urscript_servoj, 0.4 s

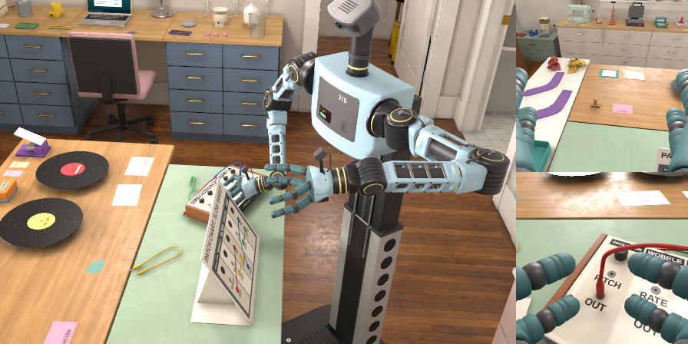R joints -9 49 -65 94 121 82 43, 322 -359 124, 80 -51 -31, -54 -84 0, 34, tips 19 -25 110, 19 25 110, -19 25 109, -19 -25 109. L joints 74 99 -67 119 -61 15 -114, 545 330 630, 88 -45 -15, -46 -89 0, 112, tips 19 66 131, 19 -66 131, -19 -66 131, -19 66 131. Torso joints 932. Base. Camera 1134 1234 1374, -43 -72 -54, -86 50 2
servoj([-0.1590, 0.8503, -1.1332, 1.6472, 2.1183, 1.4397, 0.7580]) # right
rq_move(178) # right
set_thumb([0.019, -0.025, 0.110]) # right
set_index([0.019, 0.025, 0.110]) # right
set_middle([-0.019, 0.025, 0.109]) # right
set_ring([-0.019, -0.025, 0.109]) # right
servoj([1.2978, 1.7285, -1.1774, 2.0846, -1.0601, 0.2593, -1.9838]) # left
rq_move(0) # left
set_thumb([0.019, 0.066, 0.131]) # left
set_index([0.019, -0.066, 0.131]) # left
set_middle([-0.019, -0.066, 0.131]) # left
set_ring([-0.019, 0.066, 0.131]) # left
set_torso([0.932])
set_base([0.000, 0.000, 0.0000])

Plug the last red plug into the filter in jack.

servoj([-0.2100, 0.9900, -1.1264, 1.8428, 2.1635, 1.4186, 0.7095]) # right
set_index([0.019, 0.024, 0.109]) # right
servoj([1.2978, 1.7277, -1.1776, 2.0830, -1.0596, 0.2600, -1.9841]) # left
set_base([0.000, 0.000, -0.0002])
